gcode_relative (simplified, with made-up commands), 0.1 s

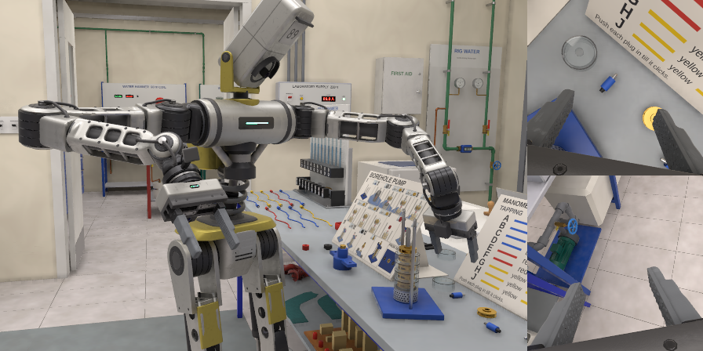R 454 -360 257, 72 1 -69, 1 -100 0, 65. L 518 311 133, -2 44 -90, 100 4 0, 82. Base. Camera 1091 -775 476, -77 63 -13, 63 78 1

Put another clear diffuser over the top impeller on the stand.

T2 G91 G1 X-9.1 Y12.7 Z-15.9 A0.6 B-0.1 C4.0 S81.7
